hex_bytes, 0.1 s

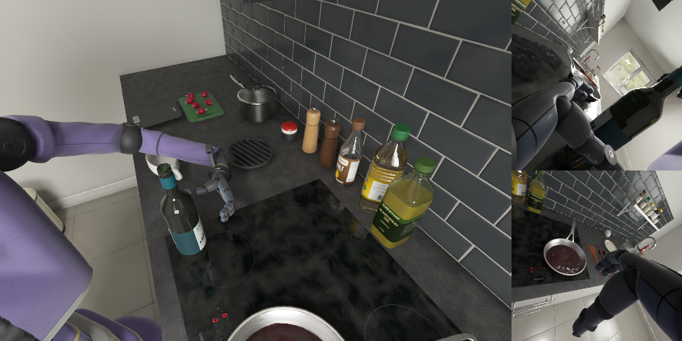R -267 269 75, 0 100 0, 94 0 -35, 83, tips 17 -11 104, 26 92 107, 7 92 107. L -156 512 433, -61 0 -79, -79 -1 61, 83, tips 17 26 95, 26 -107 97, 7 -107 97. Camera 629, -3 68 74, 100 4 0

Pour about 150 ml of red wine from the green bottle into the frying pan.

8008008008008008000008008008008008008008008008007D88028B68008008000008017CE81B800800800800800800
